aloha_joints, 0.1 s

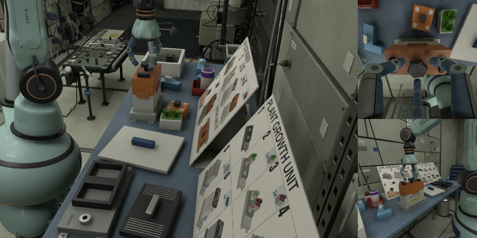R joints 7 -15 119 1 65 150, 302 -32 182, 0 0 -100, -92 -39 0, 60, tips 0 -38 146, 33 19 147, -33 19 147. Torso joints 145. Base. Camera -132 -975 573, 45 74 -51, 87 -50 3
[0.115, -0.269, 2.083, 0.025, 1.126, 2.623, 0.42, 0.000, -0.038, 0.146, 0.033, 0.019, 0.147, -0.033, 0.019, 0.147, 0.145, 0.000, 0.000, 0.000]

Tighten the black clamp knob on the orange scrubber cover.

[0.115, -0.288, 2.042, 0.024, 1.187, 2.625, 0.42, 0.000, -0.038, 0.146, 0.033, 0.019, 0.146, -0.032, 0.019, 0.146, 0.145, 0.000, 0.000, 0.000]
